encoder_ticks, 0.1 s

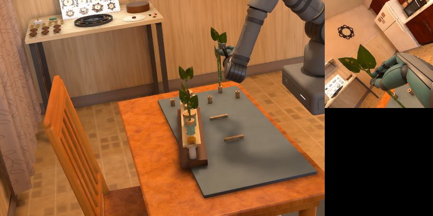R joints -14 38 3 115 111 -100 65, 402 -116 275, 48 -87 -3, -87 -48 -1, 3, tips 13 30 104, 18 45 105, 3 46 105. Torso joints 572. Base. Camera 752 1483 845, -6 -90 -43, -99 12 -11
1893,2476,2078,3361,3316,906,2788,3,13,30,104,18,45,105,3,46,105,572,0,0,2048

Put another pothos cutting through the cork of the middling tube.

1858,2467,2100,3346,3280,906,2765,0,13,35,103,18,42,104,3,45,104,572,0,0,2048
